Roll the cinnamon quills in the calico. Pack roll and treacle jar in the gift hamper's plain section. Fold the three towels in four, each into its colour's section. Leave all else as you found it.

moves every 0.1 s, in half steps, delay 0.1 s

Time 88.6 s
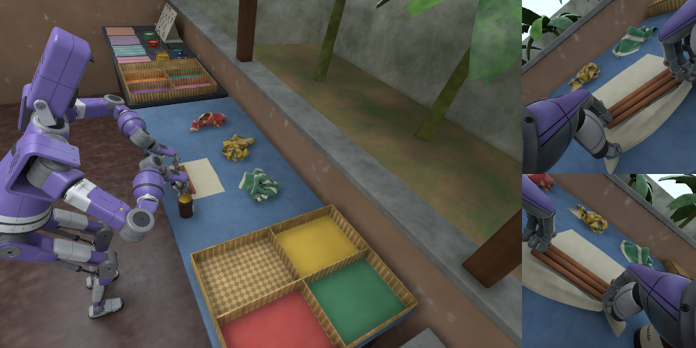C542 R429748491503600501589497545000t516546622i524554625m504553624r488549622e413708404 L409749530502600501410502455035t515478625i521429626m504428626r488428622e334695575

R497506498 L497504498t500495500i500506500m500506500
R496508500 L497508498t500497499i500503499m500502499r500505500e502498501
R495512497 L498512499t500492498i500507499m500503499
R493516496 L498514499t500499500i500501500m500501500
R493518496 L497518498t500495499i500503500m500502500
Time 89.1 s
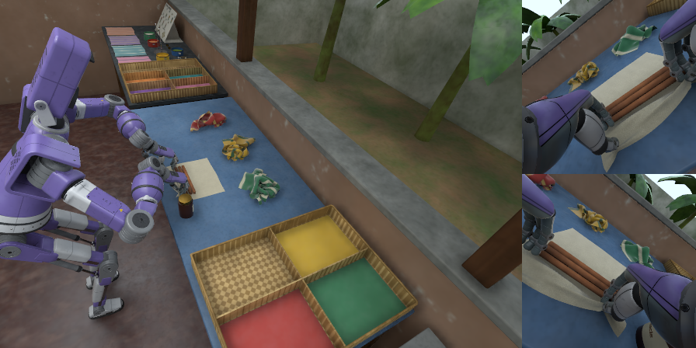C542 R428750491503600501589497545000t516546622i524554625m504553624r488549622e413709403 L408750530502600501410502456019t515470624i521436625m504435625r488435622e334695575

R492518498 L497518498t500503501i500498501m500500501
R493514496 L498514499i500499500
R495510497 L498510499t500504500i500497500m499498500r500499500
Rt502517492i496486494m500495497r500502500 L498506499t500503500i500497500m499497500r500498500
R497502498t500505498i497493497m500499499r500504500 L497504498i500499500m500499500r500499500
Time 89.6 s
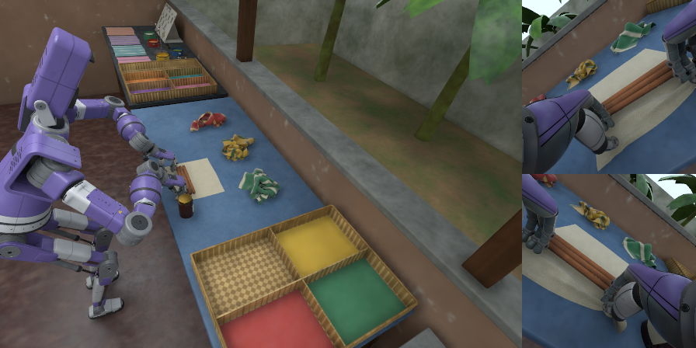C542 R427754490503600501589497545000t516546622i524554625m504553624r488549622e411710402 L407754530502600501410502455018t515470624i521437625m504436626r488435622e334697574

R495502497t499489502i498505500m500508501r500512500 L496502500501500498500t500506501i500497500m500496500r500497500
R493502496t499491502i498502500m500503501r500506500 L494502499i500498500m500498500r500499500
R493502496t500485503i498507500m500509501r500508500 L491502495501500498500t499510501i500495500m500496500r500496500
R493502496t500493501i498504500m500502500r500502500 L491504495501500498500t499508501i500499500m500499500r500499500
R493504496t500488501i499510500m500507500r500507500 L492504498t500512500i500495500m500496500r500495500
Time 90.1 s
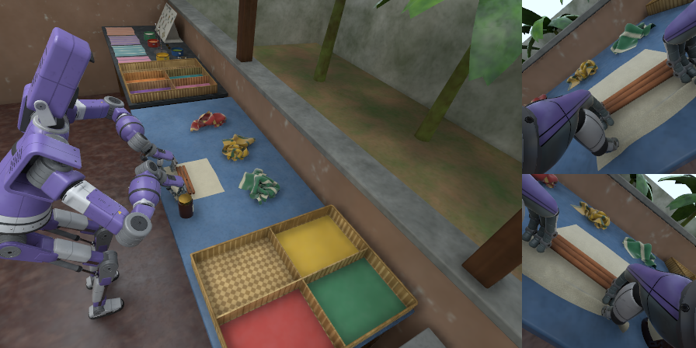C542 R425754489503600502589496545008t515536624i521560625m504560625r488559622e411711402 L406754529504600502411504455027t515474624i521432625m504431625r488431622e333698575

R495504497t500483500i500510500m500509500r500509500 L494504499t500511500
Rt500481500m500509500r500509500 Lt500511500m500497500
Rt500483500i501504500r500507500
Rt500488500r500503500
Rt500492501
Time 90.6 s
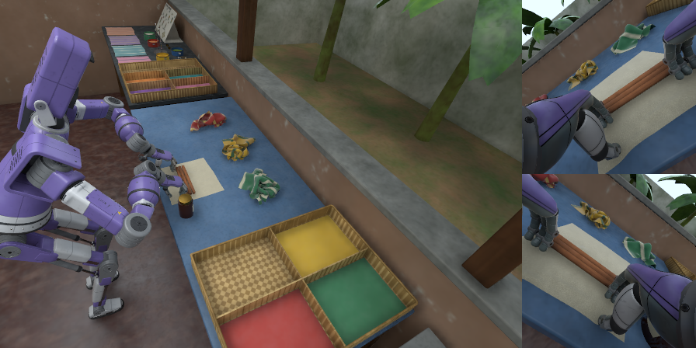C542 R424754489503600502589497545034t515521623i521570625m504570625r488570622e411711401 L405754529504600502411504455039t515482624i521428625m504428625r488427622e332698575

Rt500495501 Lt500503501
Rt500498501
Rt500499501 Lt499502501
Rt500500501 L498504499t499501501
Rt500501501 L498504499501500498500
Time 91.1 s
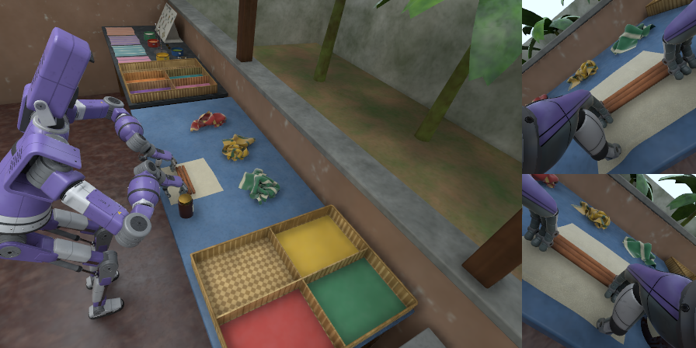C542 R424754489503600501589497545037t515517624i521570625m504570625r488571622e411711402 L405754529504600502411504455039t515482624i521428625m504428625r488427622e332698575

Rt500502501 Lt500500501
Rt500503501
R498506499t500504501 L497506501
R496506495t500504500 L494506499t500500499
R492506493t500504500 L492506498
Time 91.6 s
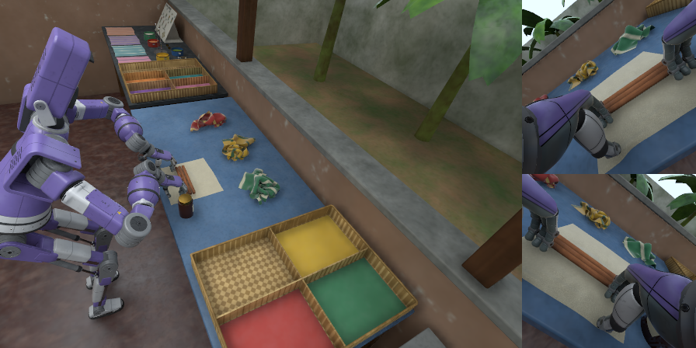C542 R424754489503600501589497545035t515520625i521570625m504570625r488571622e411711402 L405754528504600502411505455037t515480625i521428625m504428625r488427622e332698575

R490506494t500503499e499498495 L490506494501500503500t500501500
R486506492500500500500t500502500 L486504492
R484506491 L483504493499500502500
R480504491499500502500t500498500 L482504492499500502500
R478504490t499495500 L480504491t500504500
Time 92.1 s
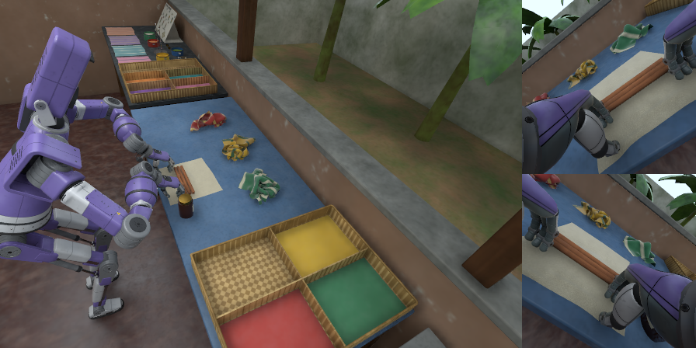C542 R421754487502600502589497545027t516528624i521570625m504570625r488571622e410711400 L402754527503600502411504455034t515476624i521428625m504428625r488427622e332699575

R478504490499500502500t499494500 L480504491499500502500t500505500
R479504488t499494501 L480504491
R479502488499500502500t500494501 L480504491499500502500e499496502
R480502491t500495501 L482504492501500503500t500504501e499498502
R482504492 L483502493501500503500e497500501
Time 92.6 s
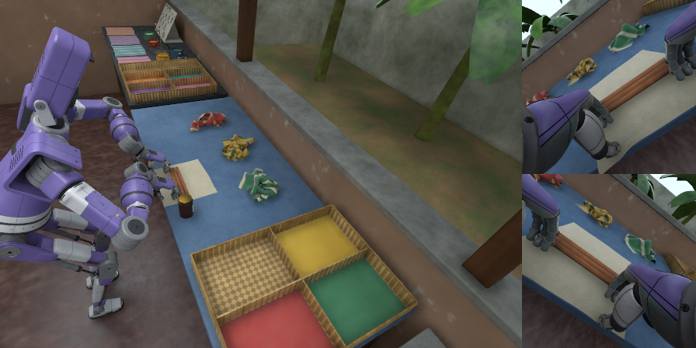C542 R415754484501600501589499545032t515523624i521570625m504570625r488571622e409711398 L397754524502600501411502455036t515479624i521428625m504428625r488427622e330699575

R483502493499500502500t500499500 L483502493
R486502492t500502500 L487502495499500502500t500502500
R490502494i500499500 L489502496t500498500
R493502496 Lt500497500
R495500497 L495500497
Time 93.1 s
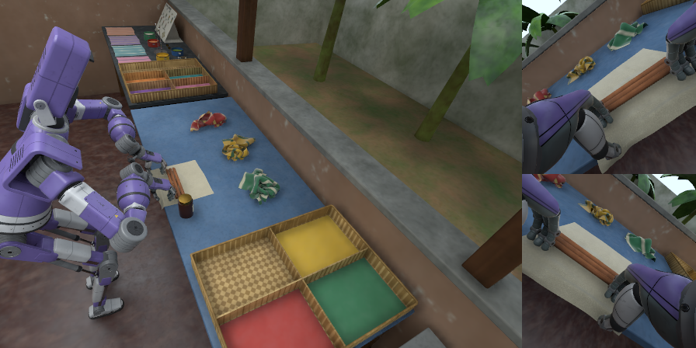C542 R411754482500600501589499545033t515523625i521571625m504570625r488571622e408712397 L394754523501600501411501455038t515481625i521427625m504428625r488427622e329699575

R497494498 L497494498i500501500
R498484499 L497486498
R498476499 L497478498
R497476498 L497476498
R497478498 L499478497
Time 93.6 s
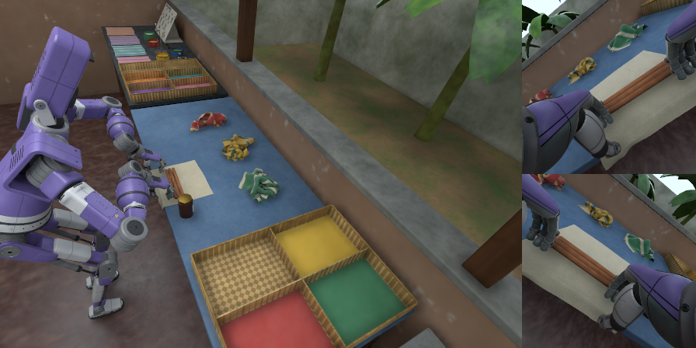C542 R411751482500600501589500545032t515523625i521570625m504570625r488571622e408711397 L392751522500600500411501455036t515479625i521428625m504428625r488427622e329699575

R498484499 L501486498
L500494500
hold
hold
hold
R498500499501500498500t500499500i500502500m500502500r500502500 L498500499501500498500t500501500i500498500m500499500r500498499
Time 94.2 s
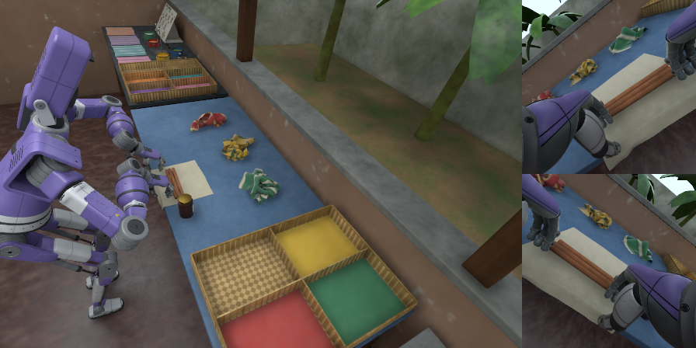C542 R410748482500600500589500545032t515523625i521570625m504570625r488571622e409711398 L392748522500600500411501455036t515479625i521428625m504428625r488427622e330698576

R496500500503500495500t500498500i500503500m500503500r500503500e501500498 L497500498503500495500m500498500
R493502496505500487500t500497500i500503500e497502494 L490502497504500489500t500502500i500497500m500497500r500497500
R491502495508500482500r500502500 L487502495507500483500m500498500
R488502493510500478500t500497500i500502500m500502500r500502500 L484502495512500479500t500502500i500498500m500498500r500498500
R485504494512500475500i500502500r500502500 L482504494514500476500e490520494
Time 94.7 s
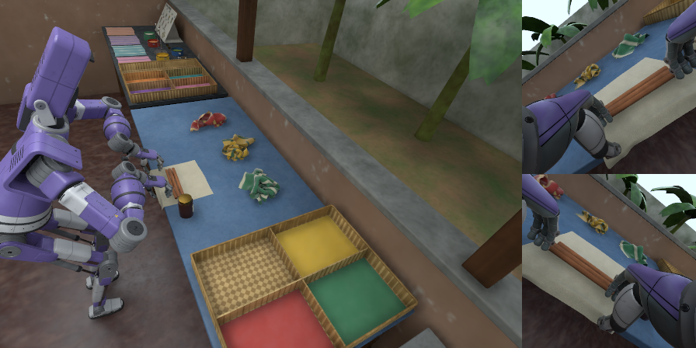C542 R409748481510599505589488545038t515520625i521573625m504573625r488574622e408711397 L391748521510599505411511456041t515481625i521425625m504425625r488424622e328699575

R485506494513500473500t500497500i500503500m500503500r500503500 L481504493514500471500t500503500i500498500m500498500r500498500e488522493
R485506494514500471500 L482506492515500470500t500502500e489528491
R486506492515500470500t500497500i500503500m500503500r500503500 L482506492515500470500t500503500i500497500m500497500r500497500
R486506492515500470500 L482506492515500470500i500498500m500498500r500499500
R488506493515500470500t500497500i500503500m500503500r500503500 L483506493514500471500t500503500i500497500m500497500r500497500
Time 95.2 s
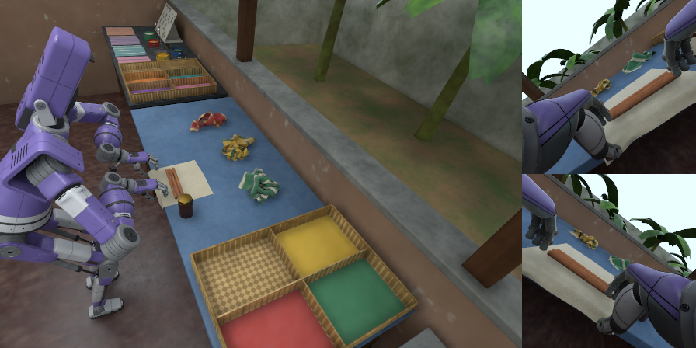C542 R406749480535592518582461541045t515517625i521577625m504577625r488578622e402716393 L387749520535592518418540459047t515484625i521422625m504422625r488421622e325706573

R489506496514500471500e481516493 L487508495513500473500i500499500m500499500r500499500
R490508497512500475500t500497500i500503500m500503500r500503500e486512496 L490508497512500475500t500503500i500497500m500498500r500497500
R494508499510500478500 L492508498511500477500i500498500e474530485
R497512498511500481500 L495512497509500480500e470532485
R497516498510500483500 L497516498508500482500e476528486
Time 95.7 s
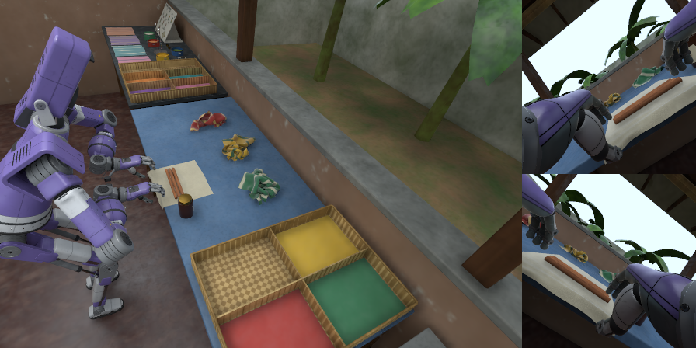C542 R405750479555579528570438535052t515513625i521581625m504581625r487581622e397720390 L384751519555579528430562465053t515487625i521419625m504419625r488418622e321714569

R498520499507500483500 L500518500507500483500e482522487
R498522499507500483500 L500522500507500483500e482522487
R498522499508500486500 L498524499508500486500e483520485
R498522499507500488500 L497524498507500488500e483520485
R500518500505500491500 L498518499503500490500e484516488
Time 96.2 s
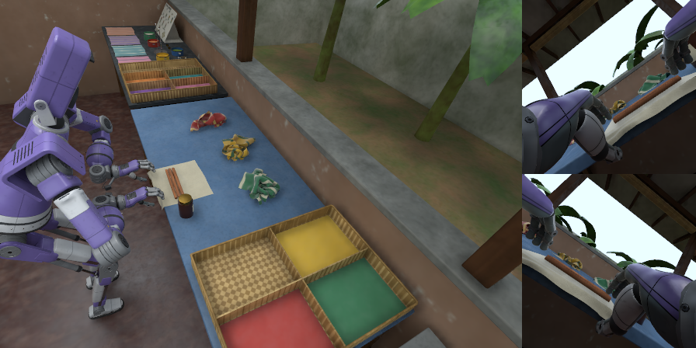C542 R404756479567566534559425530053t514513625i521581625m504581625r487581622e393724391 L384756519567567534440575470054t515488625i521419625m504419625r488418622e315721564

R502516501503500495500 L500516500503500495500e486512492
R505510503 L505510503502500497500
R509506505 L509506505
R513504505 L515502506
R517502507 L517502507
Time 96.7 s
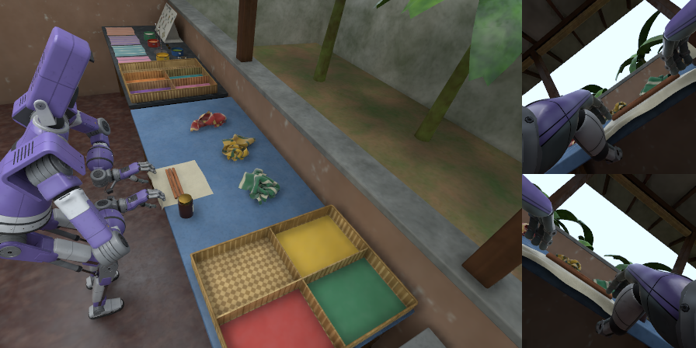C542 R406758480568564535558423529053t514513625i521581625m504581625r487581622e393725392 L386758520569564535443577471054t515488625i521419625m504419625r488418622e313723563

R515500506 L514502508
R510500506 L510502506
R505500503 L505500503
hold
hold
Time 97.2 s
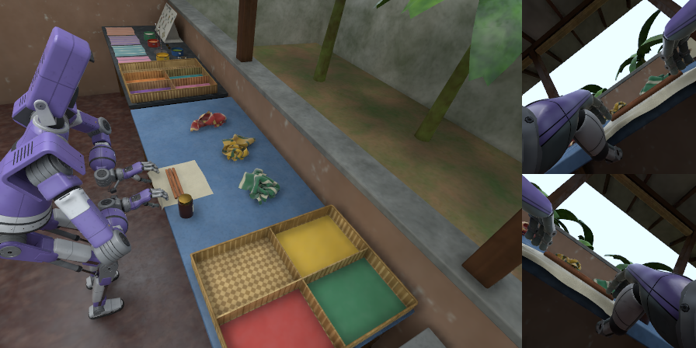C542 R409758481568564535558423529053t514513625i521581625m504581625r487581622e394724392 L389759521569564535443577471054t515488625i521419625m504419625r488418622e314722564

hold
R503498502 L503498502
R507494504 L507494504
R509492505 L509490505
R507490504t501501500i500499500m500499500r500499500 L507488504t500499500i500501500r500501500
R503486502 L503486502t501494499i500503500m500502500
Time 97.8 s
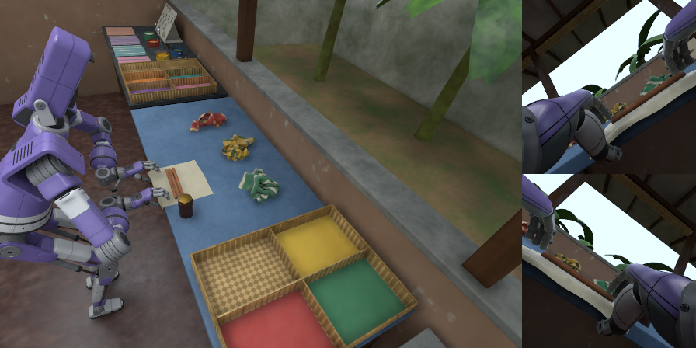C542 R410757482568565535558424529053t515513625i521581625m504581625r487581622e395724392 L390757522569564534443577471054t515488625i521419625m504419625r488418622e315722564

R502484501t500502500i500498500m500498500r500498500 L502486501t500498500i500502500r500502500
R500484500t500505499i500498500m500499500 L500484500t500497500i500502500r500502500
R498484499t500502500i500498500m500498500r500498500 L498484499t500493499i500505499m500503499r500508500
R498486499t500503500i500498500r500494500 L497486501t500498500i500501500m500501500r500504500
R498492499t500508499i500495499m500497499r500494500 L497490498t500493499i500504500m500503500r500506500
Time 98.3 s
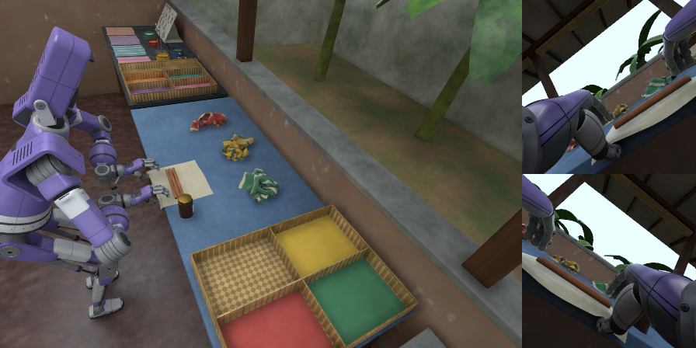C542 R410753482568564535558424529047t515516624i521578625m504579625r488579622e395723392 L390753522568564535443577471043t515481624i521423625m504422625r488423622e315721565

R497496498t500504500i500495500m500496500r500496500 L497496498t500499500m500504500r500501500
R495500497t500505499m500498500r500497500 L495500497t500494499i500504500m500502500r500503500e504498500
R493502496t501513497i500492499m500495499r500497500 L493502496t500500501i500501500m500502500r500502500
R493504496t500503500i500497500m500497500r500495500 L493502496t500497500i500505500m500505500r500505500
R493504496t500501501i500496500m500492500r500494500 L491504495t500498500r500505500
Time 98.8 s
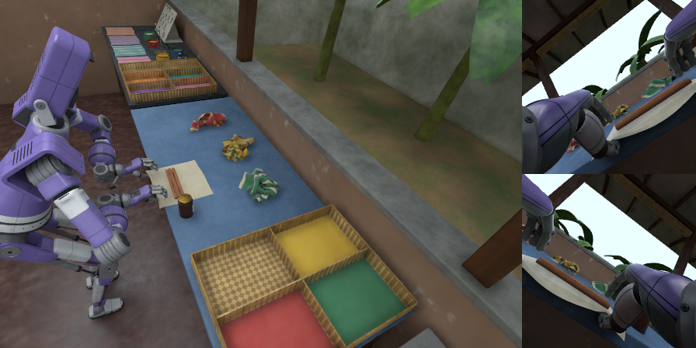C542 R409753481568564535558424529027t516529622i521569624m504573624r488571622e395723391 L388753521569564535443577471035t515477624i521427625m504426625r488428622e315720565

R491504495t499498502i500495501m500495501r500494500 L491504495t500496500i500507500m500507500r500505500
R491504495t500501501i500496501m500490501r500494500 L491504495t500497500r500505500
R491504495t500505500i500494500m500494500r500494500e501502503 L492504498t500495500i500506500m500507500r500505500
R493502496i500494500m500495500r500494500 L492504498t500491500r500505500
R492502498t500504500i500494500m500494500r500494500 L495504497t500496500i500505500m500505500r500505500
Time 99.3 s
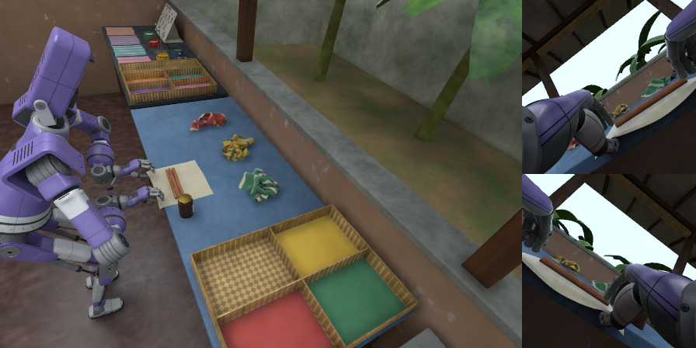C542 R406754480568564535558423529018t515529624i521563626m504563625r488562622e394724391 L386754520569564535443577471019t515471624i521436625m504436625r488436622e313722565

Rt500504500i500494500r500494500 L497502498t500497500i500505500m500505500r500505500
R497502498t500504500i500494500m500495500r500494500 L497502498t500497500i500505500m500505500r500505500
Rt500504500i500494500m500494500r500494500 Li500505500m500505500r500505500
Rt500504500i500494500m500494500r500494500 Lt500496500i500505500m500505500r500505500
Rt500504500i500493499m500494499r500494500 Lt500496500i500505500m500505500r500505500
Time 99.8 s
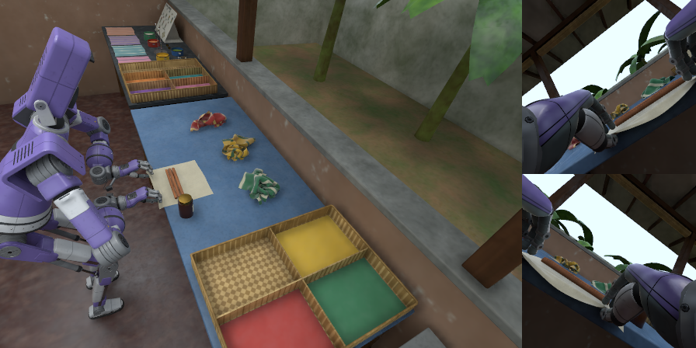C542 R406754479568564535558424529005t515534624i521555626m504556626r487554622e394724391 L385754520569564535443577471008t515466624i521443625m504443625r488443622e313722564

Rt500505500i500493499m500494500r500494499 Lt500496500i500505500m500505500r500505500
Rt500505500i500494499m500494500 Lt500496500i500506500m500505500r500506500
Rt499505500 Lt499496500i500506499m500505500r500506500
Rt500506500 Lt499495500i500506499m500505500
Rt500508499 Lt500494500m500504500
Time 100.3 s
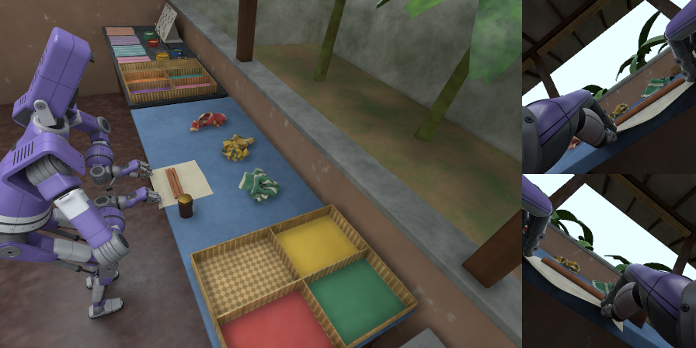C542 R406754479568564535558424529000t515538625i522548625m504548626r487547621e394724391 L386754520569564535443577471000t515462625i521449626m504450626r487452622e313722564

Ri499497499m500498499 Lt500492499
Rt502519493i498490496m501494497 Lt501490497i499505498m501504498
R503494502499500502500t503529487i497484493m501491495 L503494502498500503500t502478491i498512495m501508496
R507486504496500507500t505534482i497481490m502489493 L509486505496500507500t504467485i497518492m501511494
R513476505493500512500m502490494 L514476508495500513500t505464482i497519490m501512493
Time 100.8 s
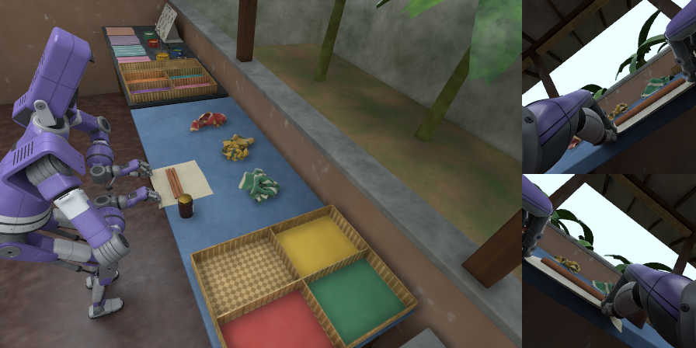C542 R406753480567566534559425530000t516541625i522548625m503545625r487547621e394723391 L386753520567566534441575470000t514461625i521452625m503452626r488453622e313721565

R515470506490500517500 L520470509492500518500t505465483m502511494
R518466508491500520500t503529485i496480490m501497498 L523466511491500520500i497518491e517470522
R520468509490500522500 L522468513491500520500e520468521
R523472509491500520500t505524487 L522472513491500520500
R520476509491500520500 L522476510489500519500
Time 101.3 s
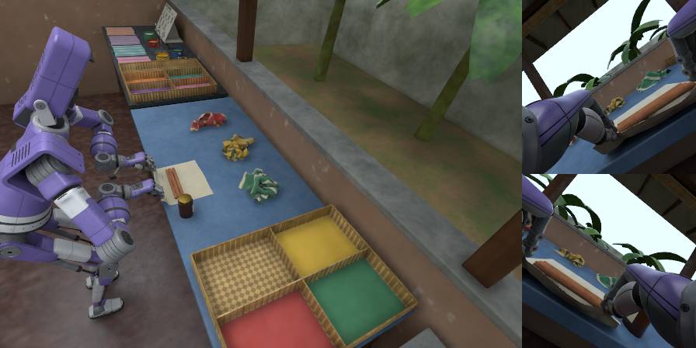C542 R410746481555578528570438535000t514549622i522549625m503543623r487547621e399719391 L391746523556578528430563465000t515459625i522452625m508452626r488453622e316715569

R522478510489500519500 L522478510489500519500
R523480511490500517500e528478516 L521482512491500520500
R523482511492500518500e529476514 L522484513492500518500
R525486512491500520500 L524486514492500518500
R525488512491500520500t501496502i499500500m501506502r500504500 L525488512491500520500
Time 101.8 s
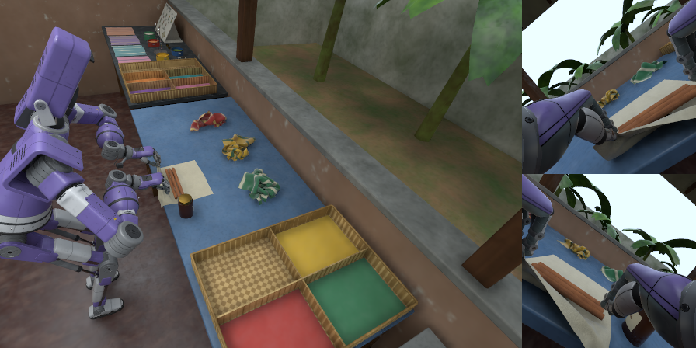C542 R416741484541589521580454540000t514549622i522549625m503543623r487547621e405714394 L396742526541589521420546460000t515459625i522451625m508452627r488453622e321709573

R523492511492500518500 L523492511489500519500
R523496511490500517500 L523494511489500519500
R523498511489500519500t501504498i498493497m500503501 L522498513492500518500e519476507
R525500512491500520500t501506498i498491497 L525500512492500518500e520476505
R525502512492500518500t502509496i498489495m500502500 L525502512492500518500
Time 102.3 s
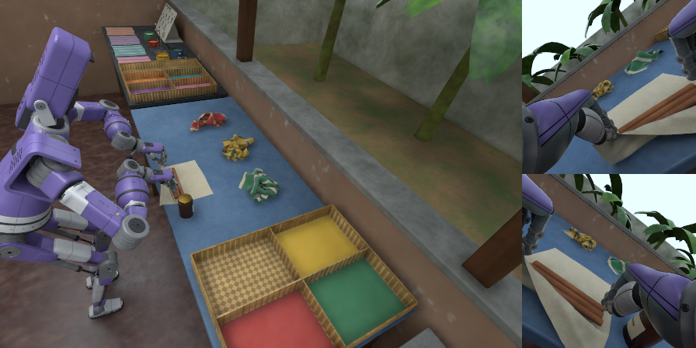C542 R421740487524596512586473543000t515548623i522553626m504545623r487551621e410709397 L402740529525596513414528457000t516459625i522451625m508451627r488453622e325703575

R523502511492500518500t502514494i498486494m500500499 L525502512490500517500
R523504511492500518500t502510495i499487495m500501500 L523504511490500517500
R522506510490500517500t503518491i498483493m500498500 L522504510492500518500
R519506511491500516500t503519490i498482492m500497499 L520506509493500517500
R519508511493500517500t503516492i498484493m500498500 L518508508491500516500
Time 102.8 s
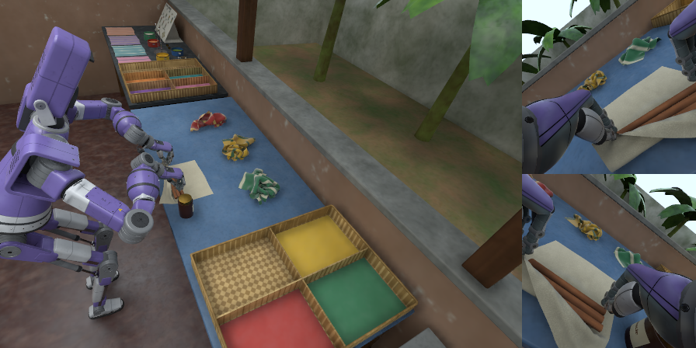C542 R427742490506600503589493545000t514549622i519554626m504546623r487551621e414705403 L408742531507600504411508456000t516459625i522451625m508451627r488453622e331699575

R517510510493500517500t503513494i500485494m500499500 L518510508490500517500
R518512508493500517500m501499500e510490515 L518514508490500517500
R517516507493500517500e509490517 L517516510493500517500
R515518506491500516500t503513494i499485494 L516516509493500517500
R514516508492500514500t503515493i499483493 L512516507494500515500
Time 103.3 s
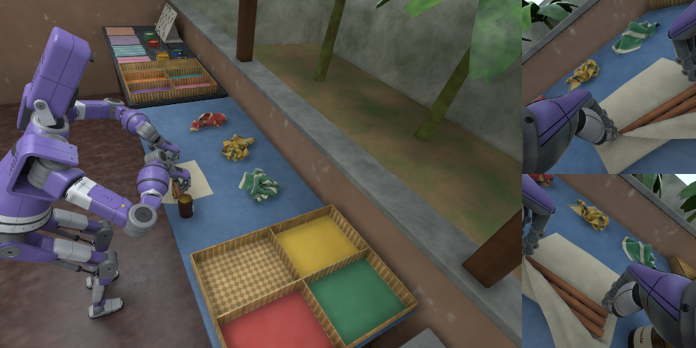C542 R431745492492600496589509545000t514549622i521554626m504546623r487551621e416704406 L412745533492600497411491456000t516458625i522451625m508451627r488453622e335698573

R510512506496500511500m500498499 L510514506494500510500
R508508502498500508500i497485494 L507508504496500507500
R504504500 L503504502
Rt503514494m500499500
Rt503512495i499485494
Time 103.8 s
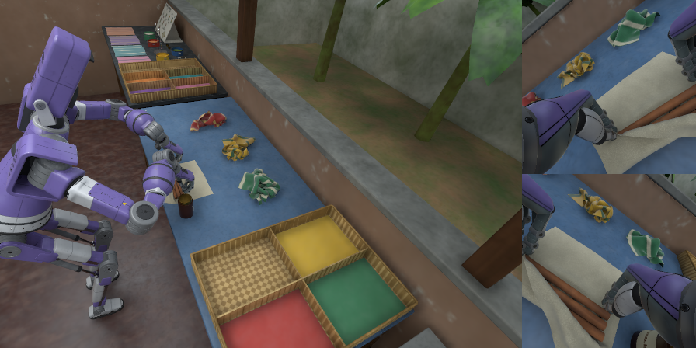C542 R433747493484599493588517544000t514549622i521554627m504546623r487551621e417704409 L414748534485599493412483456000t516458625i522451625m508451628r488453622e338698572

Rt502511495i499486494
Rt502509496i499487495m500501500
Rm501500500
Rt503513494i498485494m500499499
Rt503515493i498484493
Ri498483493m500498499
hold
hold
Rt503514493i498484493
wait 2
Rt503515492i497484493
Rt503516492
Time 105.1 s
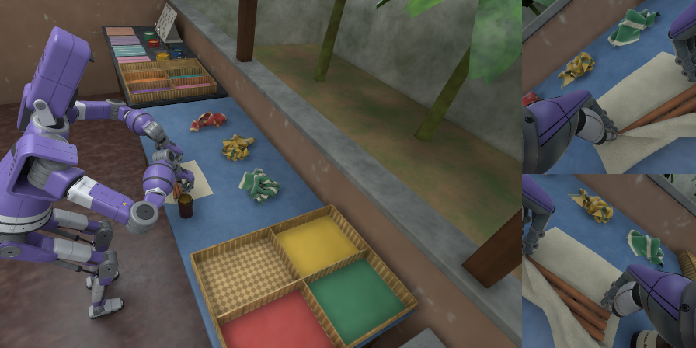C542 R433747493485599493588517544000t515550622i522553626m504546623r487551621e417704409 L413748534485599493412483456000t516458625i522451625m508451628r488453622e337698572

Rt503517492i498483493m501497499
Rt504518491i501480492
hold
Rt503515493i500482493m500498499
Rt501512494i494489495m500498499
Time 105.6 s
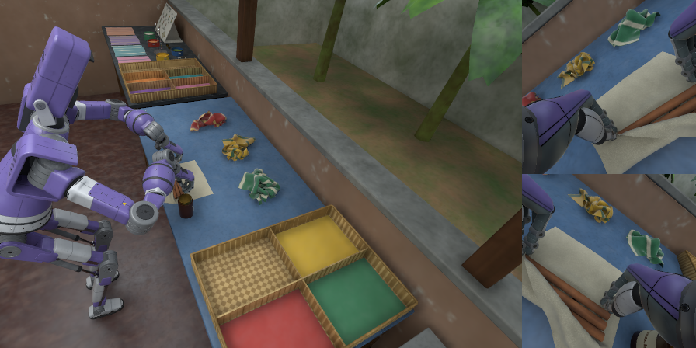C542 R433747493485599493588517544000t516551622i526550626m505546623r487551621e417704409 L413748534485599493412483456000t516458625i522451625m508451628r488453622e337698572

Rt502512494
Rt503512494i497489495
Rt503514493i497487494
hold
hold
Rt505515492i500486494m501495498
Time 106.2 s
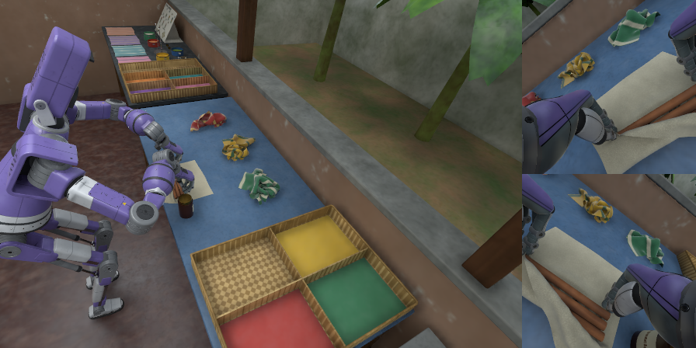C542 R433747493485599493588517544000t513552621i519550625m504548624r487551621e417704409 L413748534485599493412483456000t516458625i522451625m508451628r488453622e337698572

hold
Rm501495498
Rt505514493i500487494m501496498
Rt505513493
hold
Rt506517491i501485493m502494498
Rt507520489i501484492m502493497
hold
Rt504516492i497487494m501495498
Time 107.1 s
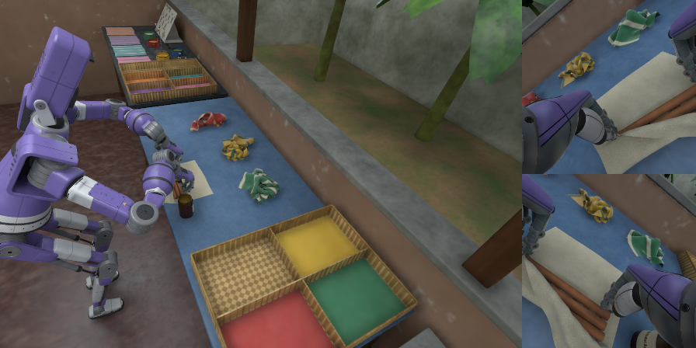C542 R433747493485599493588517544000t514553621i522548625m504548624r487551621e417704409 L413748534485599493412483456000t516458625i522451625m508451628r488453622e337698572

Rt504517491m501494497
Rt503515492m501495497
Rt502510495i495494497m501496498
Ri495493497
Rt502512494i495492496
Ri496489495
